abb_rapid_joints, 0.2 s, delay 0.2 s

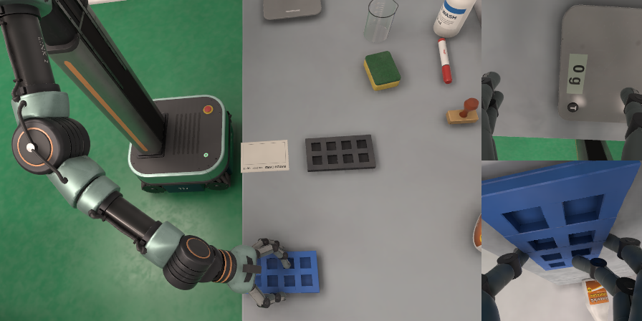R joints 1 59 51 98 -42 -137, 486 -705 873, 65 0 -76, 10 99 8, 62, tips 0 -45 145, 12 51 146, -12 18 144. L joints 27 0 86 0 -113 90, 545 237 916, 0 0 -100, 0 -100 0, 126, tips 0 75 145, 12 -74 147, -12 -74 147. Torso joints 780. Camera 522 -800 1682, -14 41 -90, 99 0 -15
T_ROB_R: MoveAbsJ [1.2,58.8,50.8,97.7,-41.7,-137.0], vmax, fine, tool0;
T_ROB_R: g_MoveTo 62.2;
T_ROB_R: Set_thumb [0.0,-44.7,145.3];
T_ROB_R: Set_index [11.5,50.8,146.5];
T_ROB_R: Set_middle [-11.5,18.4,143.6];
T_ROB_L: MoveAbsJ [26.6,0.1,86.3,0.0,-112.9,90.0], vmax, fine, tool0;
T_ROB_L: g_MoveTo 126.1;
T_ROB_L: Set_thumb [0.0,75.2,145.4];
T_ROB_L: Set_index [11.5,-74.1,146.5];
T_ROB_L: Set_middle [-11.5,-74.1,146.5];
Set_torso [780.1];

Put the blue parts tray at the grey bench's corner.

T_ROB_R: MoveAbsJ [1.6,58.2,50.2,96.9,-41.4,-137.2], vmax, fine, tool0;
T_ROB_R: g_MoveTo 47.3;
T_ROB_R: Set_thumb [0.0,-25.7,143.3];
T_ROB_R: Set_index [11.5,18.7,142.5];
T_ROB_R: Set_middle [-11.5,19.4,143.6];
